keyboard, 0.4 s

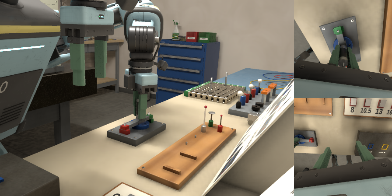R -104 98 513, 0 100 0, -31 0 -95, 70. L -13 249 751, 0 100 0, 47 0 -88, 20. Camera 310, 1 26 96, 100 -4 0

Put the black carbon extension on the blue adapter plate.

L> e14 x4
